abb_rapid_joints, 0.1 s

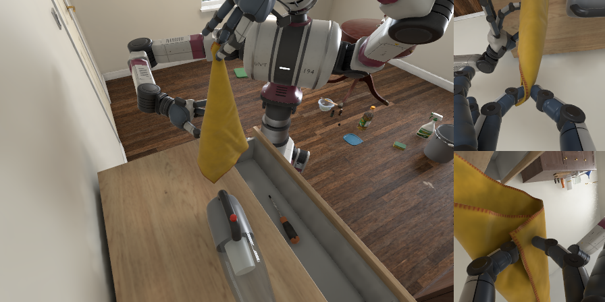R joints 77 72 102 113 -19 -44 -161, 478 -148 378, 11 98 -17, -98 14 17, 6, tips 0 -14 145, 23 103 129, 0 10 147, -23 103 129. L joints 132 9 97 73 118 78 102, 498 -119 619, 29 -50 -82, 87 50 0, 0, tips 0 9 146, 23 -78 145, 0 -6 148, -23 -83 144. Torso joints 241. Camera 962 45 826, -65 -21 -73, -31 95 0
T_ROB_R: MoveAbsJ [77.0,72.1,102.1,113.0,-19.2,-44.1,-160.8], vmax, fine, tool0;
T_ROB_R: g_MoveTo 6.3;
T_ROB_R: Set_thumb [0.0,-13.6,144.8];
T_ROB_R: Set_index [23.0,102.6,129.2];
T_ROB_R: Set_middle [0.0,10.4,146.7];
T_ROB_R: Set_ring [-23.0,102.9,128.9];
T_ROB_L: MoveAbsJ [132.1,9.0,96.9,72.5,118.2,77.7,102.5], vmax, fine, tool0;
T_ROB_L: g_MoveTo 0.0;
T_ROB_L: Set_thumb [0.0,8.7,146.1];
T_ROB_L: Set_index [23.0,-78.0,144.9];
T_ROB_L: Set_middle [0.0,-5.7,147.7];
T_ROB_L: Set_ring [-23.0,-83.0,143.7];
Set_torso [241.1];

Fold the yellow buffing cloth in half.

T_ROB_R: MoveAbsJ [77.0,71.9,102.1,112.7,-19.2,-44.3,-160.9], vmax, fine, tool0;
T_ROB_R: g_MoveTo 0.0;
T_ROB_R: Set_thumb [0.0,-8.6,144.8];
T_ROB_R: Set_index [23.0,102.9,129.0];
T_ROB_R: Set_middle [0.0,5.4,146.7];
T_ROB_R: Set_ring [-23.0,103.0,129.1];
T_ROB_L: Set_thumb [0.0,-21.7,127.4];
T_ROB_L: Set_index [23.0,-77.7,145.0];
T_ROB_L: Set_middle [0.0,36.6,115.5];
T_ROB_L: Set_ring [-23.0,-88.2,139.8];
